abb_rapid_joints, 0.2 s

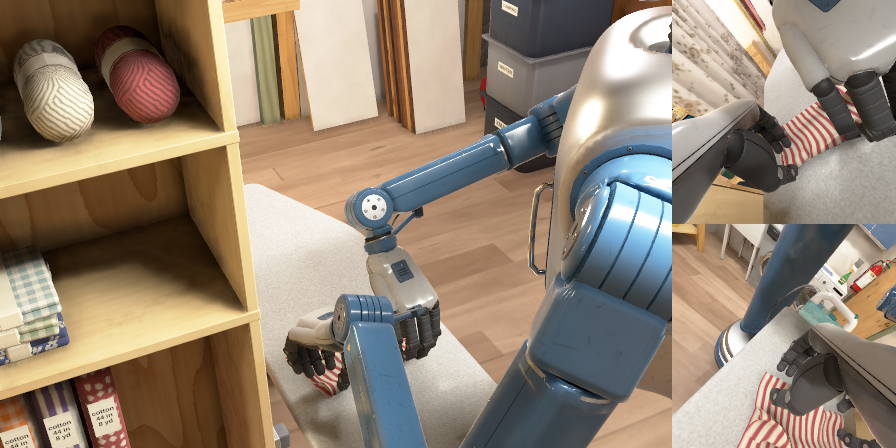R joints 27 50 -56 104 85 -86 -100, 452 -260 920, 3 -3 -100, -79 62 -4, 35, tips 22 39 177, 30 94 178, 6 95 177, -18 96 173, -39 99 155. L joints 18 16 -57 104 7 -62 25, 564 -119 920, 6 -5 -100, -79 60 -8, 33, tips 21 -39 177, 30 -94 178, 6 -93 178, -17 -94 173, -39 -97 155. Torso joints 642. Camera 84 985 2028, 32 -78 -54, -93 -36 -5
T_ROB_R: MoveAbsJ [27.2,50.1,-55.7,104.3,85.0,-86.4,-100.3], vmax, fine, tool0;
T_ROB_R: g_MoveTo 34.7;
T_ROB_R: Set_thumb [21.8,38.6,177.0];
T_ROB_R: Set_index [29.7,94.3,178.2];
T_ROB_R: Set_middle [5.7,95.0,177.4];
T_ROB_R: Set_ring [-18.0,95.8,172.8];
T_ROB_R: Set_little [-39.3,98.8,154.7];
T_ROB_L: MoveAbsJ [18.0,15.5,-57.1,104.4,7.0,-62.3,25.4], vmax, fine, tool0;
T_ROB_L: g_MoveTo 33.3;
T_ROB_L: Set_thumb [21.4,-38.9,176.7];
T_ROB_L: Set_index [29.8,-93.6,177.9];
T_ROB_L: Set_middle [6.0,-93.5,177.9];
T_ROB_L: Set_ring [-17.4,-94.0,173.0];
T_ROB_L: Set_little [-39.3,-97.1,155.1];
Set_torso [641.8];

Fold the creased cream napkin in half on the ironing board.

T_ROB_R: MoveAbsJ [27.1,49.8,-55.8,103.8,84.8,-86.2,-100.7], vmax, fine, tool0;
T_ROB_R: g_MoveTo 34.6;
T_ROB_R: Set_thumb [21.8,38.7,177.0];
T_ROB_R: Set_middle [5.7,95.7,177.4];
T_ROB_R: Set_ring [-18.0,96.1,172.8];
T_ROB_R: Set_little [-39.2,98.6,154.6];
T_ROB_L: MoveAbsJ [17.9,15.5,-57.2,103.8,6.8,-61.6,25.3], vmax, fine, tool0;
T_ROB_L: Set_thumb [21.5,-38.7,176.8];
T_ROB_L: Set_index [29.7,-93.6,177.4];
T_ROB_L: Set_middle [6.0,-93.4,178.0];
T_ROB_L: Set_little [-39.2,-96.9,155.1];
